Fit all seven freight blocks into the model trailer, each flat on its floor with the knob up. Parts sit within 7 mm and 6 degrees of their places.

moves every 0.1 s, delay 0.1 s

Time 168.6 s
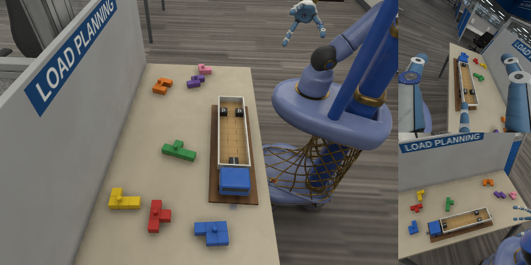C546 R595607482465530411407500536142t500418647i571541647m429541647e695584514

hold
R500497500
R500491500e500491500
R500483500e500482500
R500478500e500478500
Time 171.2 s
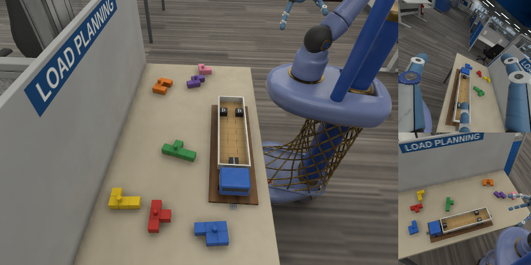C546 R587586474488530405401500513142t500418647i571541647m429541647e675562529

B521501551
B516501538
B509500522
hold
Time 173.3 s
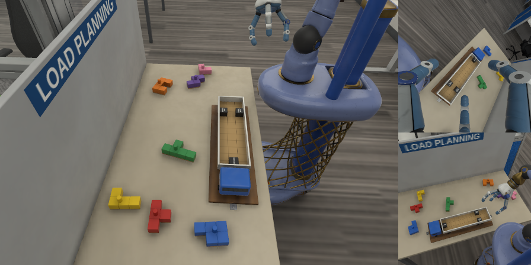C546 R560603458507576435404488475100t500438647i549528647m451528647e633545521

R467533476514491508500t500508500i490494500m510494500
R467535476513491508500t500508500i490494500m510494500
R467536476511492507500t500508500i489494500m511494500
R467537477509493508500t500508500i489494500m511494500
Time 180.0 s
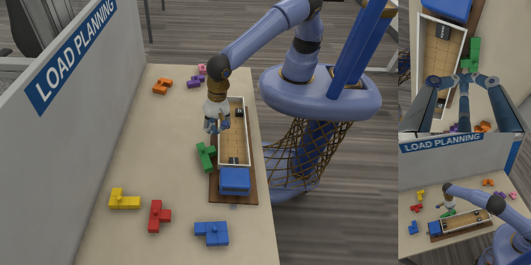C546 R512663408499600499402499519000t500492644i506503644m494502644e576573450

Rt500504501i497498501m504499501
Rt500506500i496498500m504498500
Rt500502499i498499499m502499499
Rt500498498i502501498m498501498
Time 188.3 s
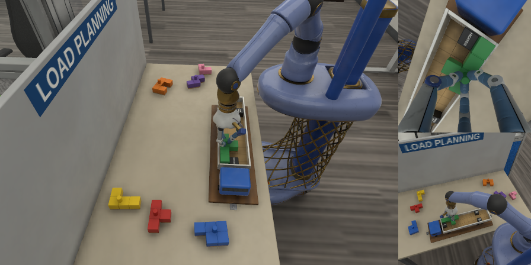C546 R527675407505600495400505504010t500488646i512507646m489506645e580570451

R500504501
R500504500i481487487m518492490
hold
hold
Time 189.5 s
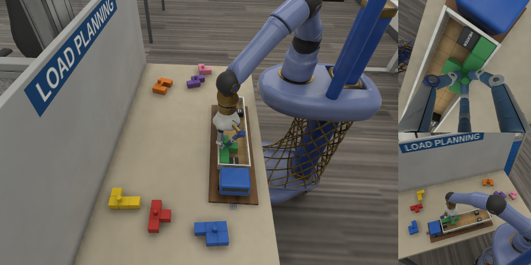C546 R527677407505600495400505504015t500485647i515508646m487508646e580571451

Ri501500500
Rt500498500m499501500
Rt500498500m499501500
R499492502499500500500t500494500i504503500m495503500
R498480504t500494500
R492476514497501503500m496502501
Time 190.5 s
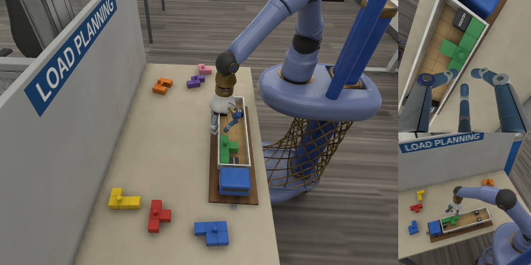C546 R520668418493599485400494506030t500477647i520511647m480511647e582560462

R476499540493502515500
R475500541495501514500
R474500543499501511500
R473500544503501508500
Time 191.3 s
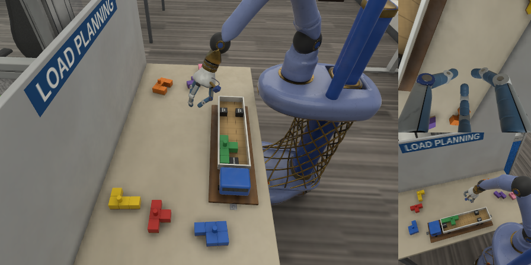C546 R497668454464591479407465508030t500477647i520511647m480511647e576554483

R472504542506499503500e485507507
R472504543507499503500
R473505543507498503500
R473505542506498503500
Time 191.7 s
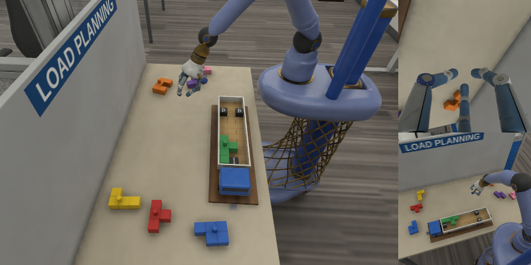C546 R484669474460591487408460503030t500477647i520511647m480511647e569557487

R473506542506499502500
R472507543506499502500
R472507543506499502500
R473507543506499502500
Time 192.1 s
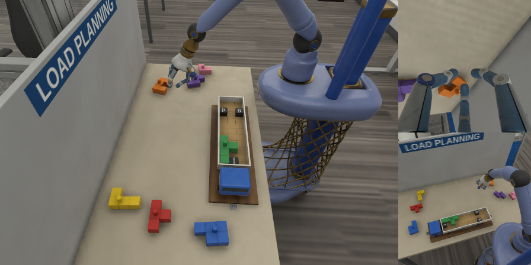C546 R472672493458591494409458497030t500477647i520511647m480511647e560562493

R473508542506499502500
R475507538505500502500
R478507533503501501500
R483505526502501501500
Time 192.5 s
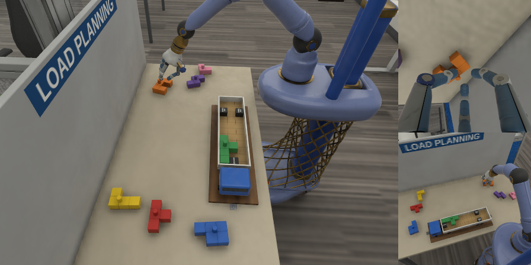C546 R460675511457590501410457492030t500477647i520511647m480511647e551570499

R487504520502500501500
R493502512502500501500
R497501504
hold
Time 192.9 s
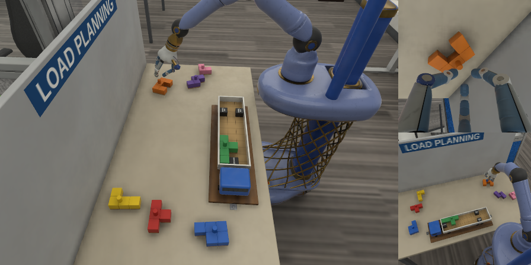C546 R455678521456590504410457491030t500477647i520511647m480511647e547575503

hold
hold
R498504501499501493500
R495508501498501485500
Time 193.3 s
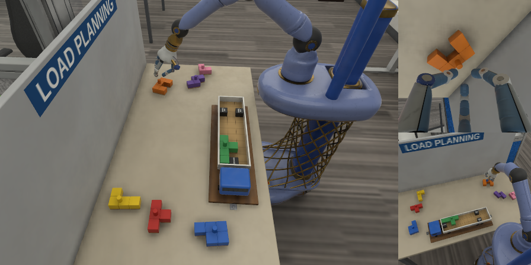C546 R454678521457590504410457492030t500477647i520511647m480511647e547575503

R494511501498500479500
R495512501498500476500
R496513501498500478500
R498514500498500483500t500503500i498499500m503498500
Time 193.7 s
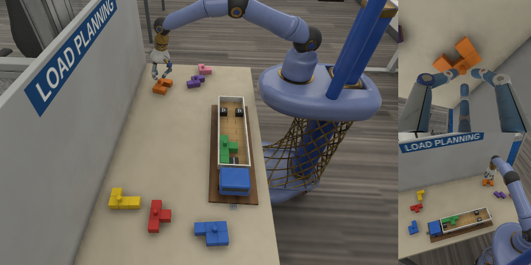C546 R453683521488599501401488493030t500477647i520512647m480511647e537591503

R501515500499500490500t500505500i496497500m505497500
R501514500t500505500m505497500
R500509500t500505500i496497500m505497500
Rt500505500i495498500m505497500
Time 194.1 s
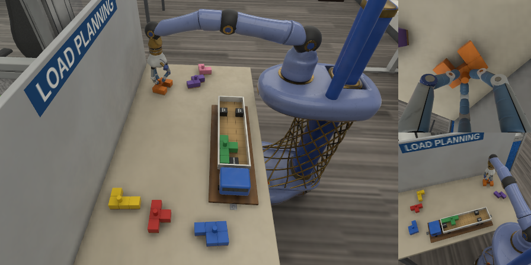C546 R453688521500600500400500494021t500482647i516509647m485509647e532609508

Rt500505500i495498500m505497500
Rt500505500i495498500m506497499
Rt500501500i499499500m502499499
Rt500506497i492495495m510495494
Rt500512493i484491490m517491489
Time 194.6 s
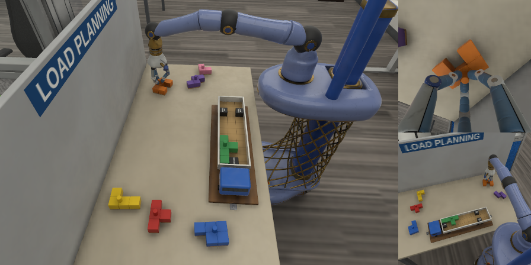C546 R453689522500600500400500494013t500486647i513508648m488507648e532610508

Rt500516491i479488486m522488485
R501498500t500513493i483490489m518490489
R501496500t500510495i486492492m514492492
R500492500
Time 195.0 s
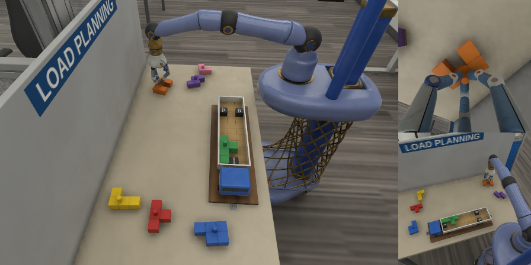C546 R453689522500600500400500494010t500487646i512507646m489506646e532609508

R500488500
R500484500
R500482500t500511494i485492491m515491491
R500484500t500512493i483491489m517490489
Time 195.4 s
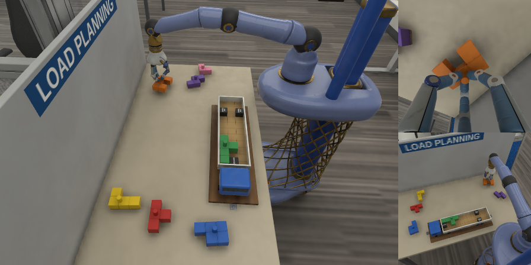C546 R453684521500600500400500494010t500487646i512507646m489506647e532607508

R500488500t500514493i481490488m519489488
R501493500t500515492i480489487m520489487
hold
R500499500
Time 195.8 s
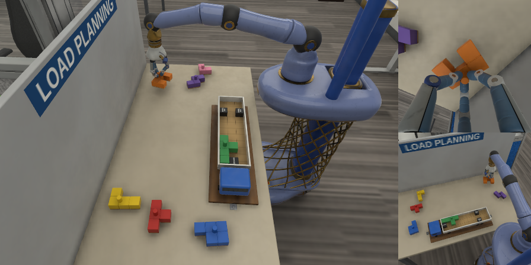C546 R453679521500600500400500494010t500487646i512507646m489506646e533605508

hold
hold
R505486497499504500500
R510472492499509500500
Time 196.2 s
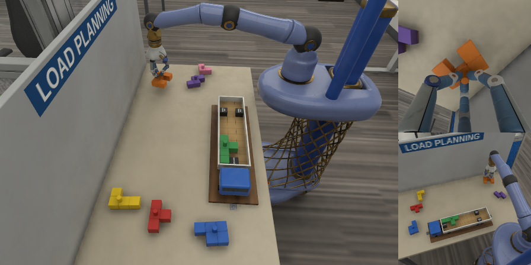C546 R453679521500600500400500494010t500487646i512507646m489506646e533605508

R522469482500513500500e517454476
R532474473500516500500
R538481468500519500500
R541488468500520499500
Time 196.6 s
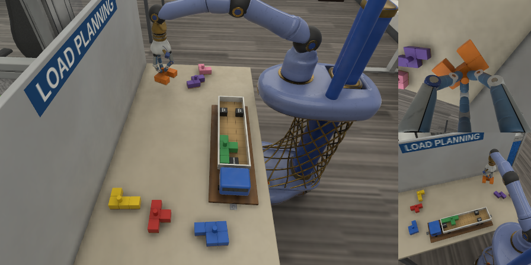C546 R462668514499600499401499512010t500487646i512507646m489506646e540586499

R539494469500520498500
R537497468500521498500
R537498469500521499500
R537499470500521499500
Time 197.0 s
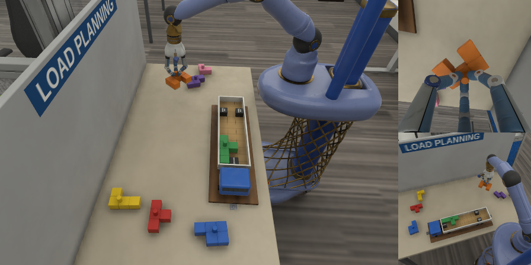C546 R479664500499600500409500542010t500487646i512507646m489506646e553570487

R537499469499521499500
R536499470499520499500
R537499469500520498500
R539500467500521498500
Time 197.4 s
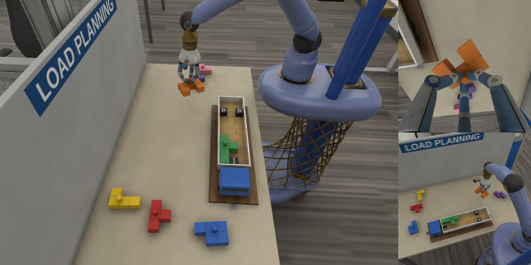C546 R495664486499600499427500568010t500487646i512507646m489506646e566561480

R540500467500520499500
R541499466500518499500
R542499465500516499500
R541499466500513499500e530491491
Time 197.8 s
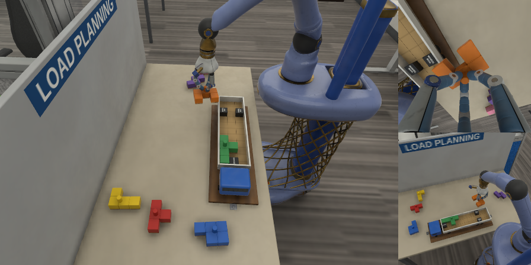C546 R512664471500600499451500587010t500487646i512507646m489505646e579555474

R540500467499510499500
R537501469499507499500
R529502475500504499500
R521503481
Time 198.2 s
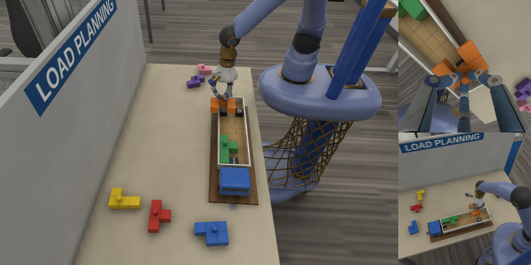C546 R530664456500600499466501594010t500487646i512507646m489505646e592551472

R515506488500499499500
R509506493500498499500m520491488
R504504497
R501501499499499500500
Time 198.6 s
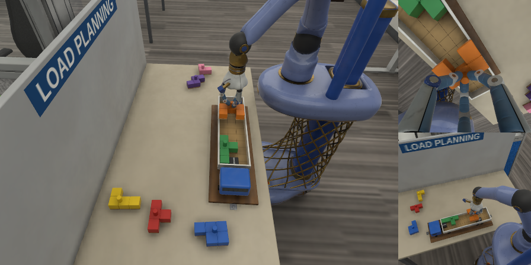C546 R537667450500600500465500594010t500487646i512507646m489506646e595551470

hold
hold
hold
R502500499501500500500
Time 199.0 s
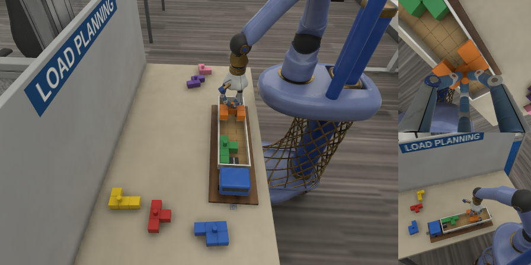C546 R537667450500600499465501594010t500487646i512507646m489506646e595551470

R503501499501501500500
R502503499
R500505500
R500505500
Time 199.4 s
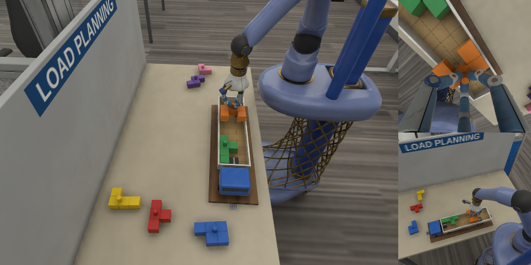C546 R538668450500600500465500594010t500487646i512507646m489506646e595551470

R500504500
R500504500
R500505500
R500505500
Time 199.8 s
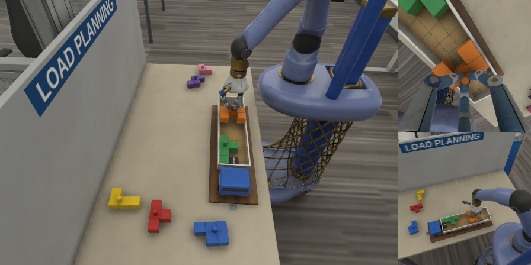C546 R538670450500600500466500594010t500487646i512507646m489506646e594552468

R500504500
R500504501
R500504501
R500505500
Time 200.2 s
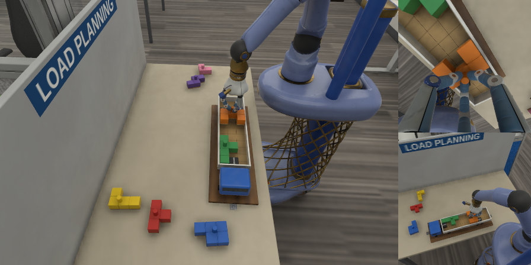C546 R538673450500600500465500594010t500487646i512507646m489506646e593553467

R500505500
R500505500
R500504500
R500504500
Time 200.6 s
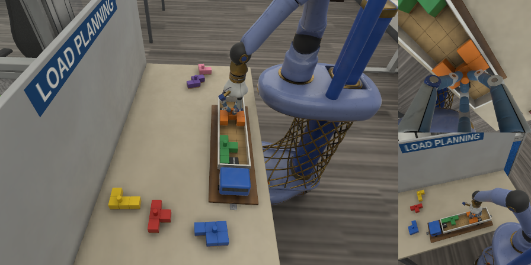C546 R538675450500600500465500594010t500487646i512507646m489506646e592554466

R500504500
hold
hold
R500500501
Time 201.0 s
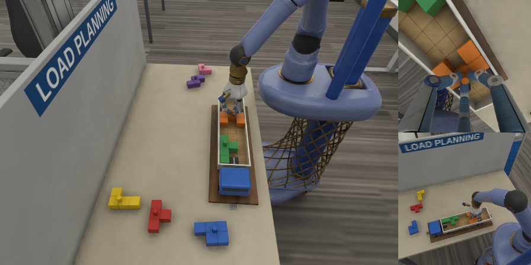C546 R538677449500600500465500594010t500487646i512507646m489506646e591555465

hold
Rt500511494i485491491m515493492
Rt500504498i495497497m505498497
Rt500499500i501500500m499500500
Rt500499500i501501500m499501500
Rt500498500i501501500m499501500
Rt500498500i501501500m498501500
Rt500497500i502501500m498501500
Rt500498500
Ri501500500m498502500
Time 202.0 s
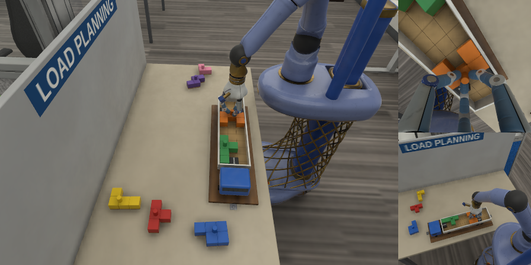C546 R538677450500600500465500594018t500483646i515509647m486508647e591555465

hold
R500498500t500497500i502501500m497502500
R499487503500501500500t500495500i504503500m495503500
R497475508499503501500t500495500
R490477523497507505500i503502500
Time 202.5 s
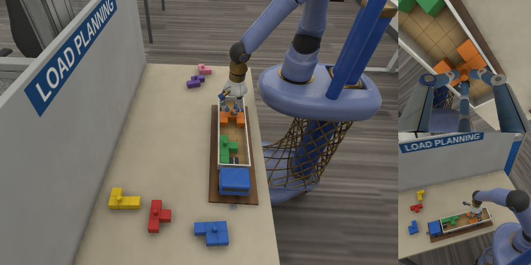C546 R537673451500600499467500594025t500479646i518510646m482510647e592553467

R484485537495512508500
R482492541495513510500
R483496540495513512500
R483499539495514513500
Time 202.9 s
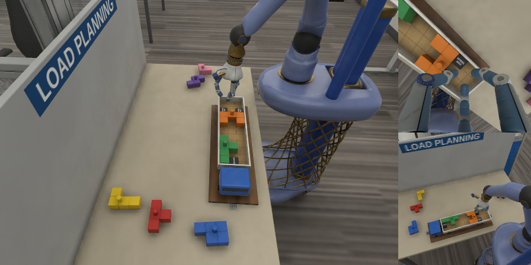C546 R530667466487599493483505598030t500477646i520512647m480511647e595548479

R482500541496514513500
R481502544498514510500
R480504546499515508500
R479506546500515505500
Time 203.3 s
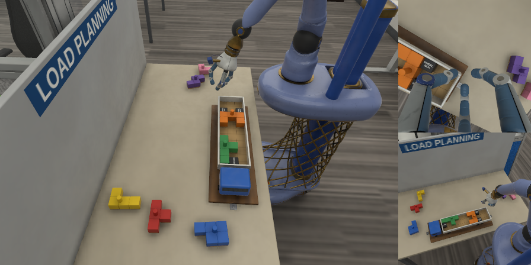C546 R522667484469595492503509600030t500477646i520512647m480511647e595545488

R478507547501515502500
R478508547501514500500
R478509546501513500500
R478510546501513501500
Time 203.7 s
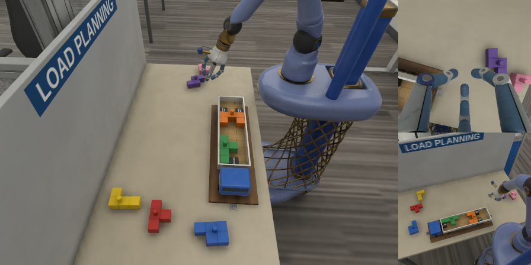C546 R513670505466594500525509596030t500477646i520512647m480511647e585548491

R479511545500512501500e470513505
R482511540500510500500e473514505
R484509533501508500500e478512508
R488507526501506501500e483509508
